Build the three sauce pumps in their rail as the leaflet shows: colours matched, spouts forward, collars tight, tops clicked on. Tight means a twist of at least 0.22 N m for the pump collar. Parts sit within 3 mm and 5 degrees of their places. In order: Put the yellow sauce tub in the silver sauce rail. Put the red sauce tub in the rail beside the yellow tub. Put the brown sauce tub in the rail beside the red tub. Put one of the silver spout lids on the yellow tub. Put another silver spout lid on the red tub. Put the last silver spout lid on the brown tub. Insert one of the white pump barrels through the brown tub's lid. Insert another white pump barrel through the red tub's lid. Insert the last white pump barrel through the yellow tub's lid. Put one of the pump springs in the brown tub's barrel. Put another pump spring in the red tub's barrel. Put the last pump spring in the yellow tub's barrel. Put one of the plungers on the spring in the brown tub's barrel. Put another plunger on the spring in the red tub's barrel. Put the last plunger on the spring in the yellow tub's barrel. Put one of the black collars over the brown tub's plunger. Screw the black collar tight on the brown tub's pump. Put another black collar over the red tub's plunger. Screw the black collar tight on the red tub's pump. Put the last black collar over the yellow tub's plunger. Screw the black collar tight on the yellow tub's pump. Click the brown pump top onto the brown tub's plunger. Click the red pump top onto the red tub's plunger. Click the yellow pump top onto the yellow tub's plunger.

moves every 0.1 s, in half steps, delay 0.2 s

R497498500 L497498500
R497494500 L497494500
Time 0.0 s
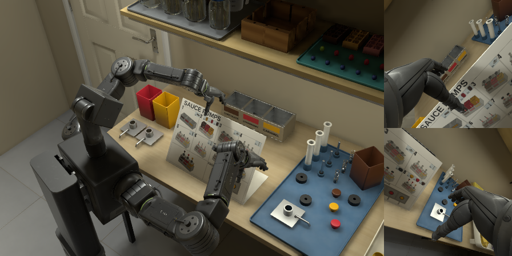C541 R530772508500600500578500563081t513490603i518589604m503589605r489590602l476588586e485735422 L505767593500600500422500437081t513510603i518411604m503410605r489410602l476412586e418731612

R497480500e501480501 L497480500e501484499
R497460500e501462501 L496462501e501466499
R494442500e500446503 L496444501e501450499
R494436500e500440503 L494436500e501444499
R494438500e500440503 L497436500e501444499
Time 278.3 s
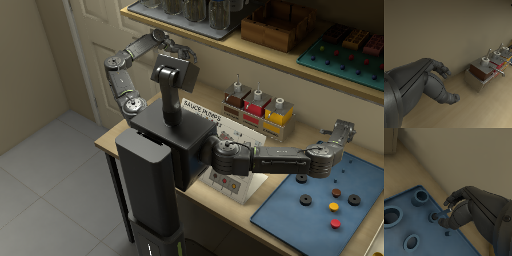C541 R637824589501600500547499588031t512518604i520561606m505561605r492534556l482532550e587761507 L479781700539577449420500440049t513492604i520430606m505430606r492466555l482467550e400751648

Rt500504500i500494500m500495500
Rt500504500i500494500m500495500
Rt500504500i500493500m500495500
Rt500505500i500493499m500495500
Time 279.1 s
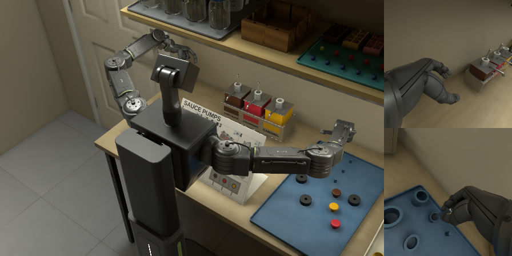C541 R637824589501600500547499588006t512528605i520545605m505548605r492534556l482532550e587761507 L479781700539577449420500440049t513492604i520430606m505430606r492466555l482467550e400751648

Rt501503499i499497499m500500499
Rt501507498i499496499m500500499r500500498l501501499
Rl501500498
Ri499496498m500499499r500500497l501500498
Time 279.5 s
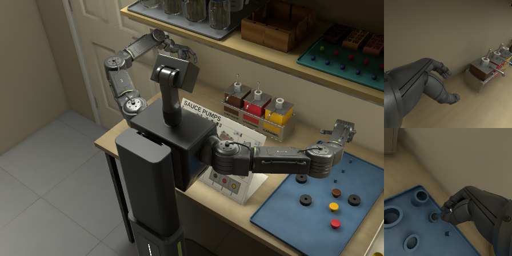C541 R637824589501600500547499588003t512529605i520544606m505545605r492534556l482532550e587761507 L479781700539577449420500440049t513492604i520430606m505430606r492466555l482467550e400751648

Rm500498499l500500498
R496496498r500500498l500500498
R496482498t502506499i499496499r500501498
R496460498l500501498
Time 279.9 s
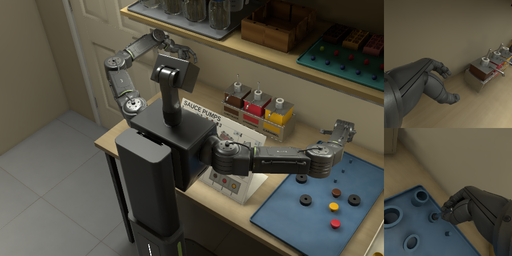C541 R636824589501600500547499588001t512530604i520543605m505545605r492534553l482533548e587761507 L479781700539577449420500440049t513492604i520430606m505430606r492466555l482467550e400751648

R497430499r500501498
R494406501e501462497 Le505502501
R483402510499498503500
R465408523499496503500
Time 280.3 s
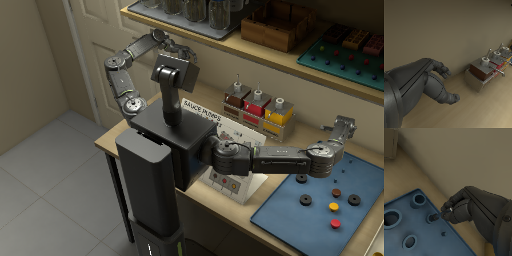C541 R636817589501600500547499588001t512531605i520543606m505545605r492535550l482534546e587759506 L479781700539577449420500440049t513492604i520430606m505430606r492466555l482467550e400751648

R447420536498492501500t501506498i498495498m500497499r500501499l500500499
R434428546500490500500t501507498i498494498m500496499
R427434550500490500500
R427434550500490500500r500500499l500501499
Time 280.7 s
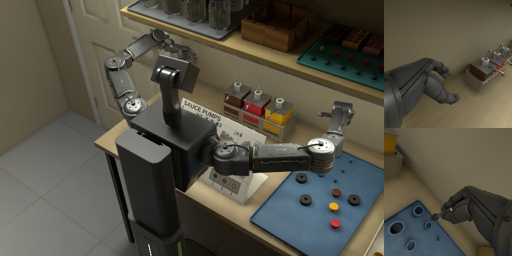C541 R630802594500600500545500589001t512531605i520543606m505545605r492535549l482534545e587753506 L479781700539577449420500440049t513492604i520430606m505430606r492466555l482467550e400751648

R427434550500490500500t502508497
R426434552500490500500e498468536
R423440554501490502500e496468541
R420448558501488502500e495470547
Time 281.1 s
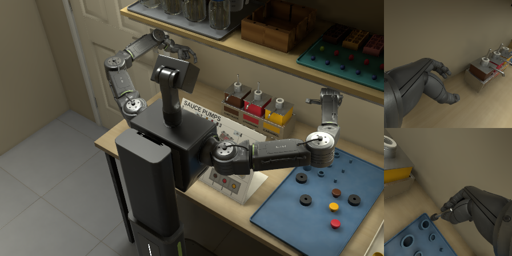C541 R618791602500600500540500592000t512531604i520543606m505544605r492535548l482535544e587749509 L479781700539577449420500440049t513492604i520430606m505430606r492466555l482467550e400751648

R418460557500488500500t501507498i499495498e494476550
R417464560500488500500t501506498i499496498m500498498e494478552
R417470560500488500500t501506499i499496499m500498499r500500501l500499501e491480556
R415470561501488502500e489480560
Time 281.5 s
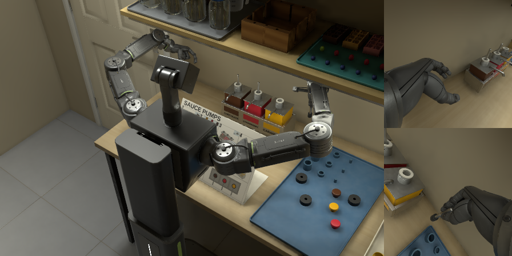C541 R605783613500600500534500594000t512531604i520542606m505544605r492535548l482535544e586744515 L479781700539577449420500440049t513492604i520430606m505430606r492466555l482467550e400751648

R415470561501488502500e485480562
R414470559501488502500
R421476560500490500500
R433486556
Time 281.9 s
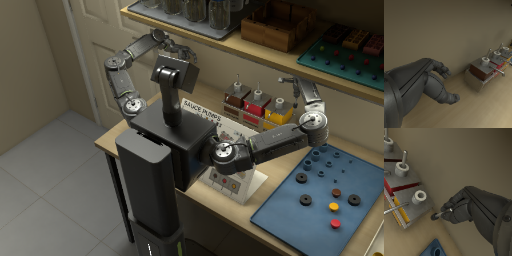C541 R591778623500600500527500596001t512531605i520543606m505545605r492535549l482534545e585740524 L479781700539577449420500440049t513492604i520430606m505430606r492466555l482467550e400751648

R448492546502496499500
R463498536
R477498520
hold
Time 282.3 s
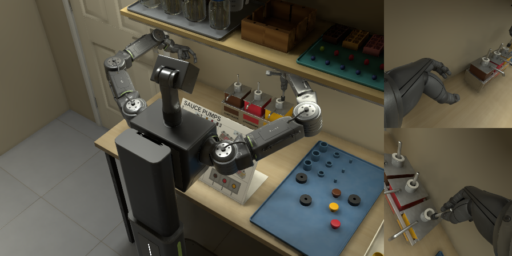C541 R580776633500600500523500597000t512531605i520543606m505545605r492535549l482534545e582738534 L479781700539577449420500440049t513492604i520430606m505430606r492466555l482467550e400751648

hold
hold
hold
hold
hold
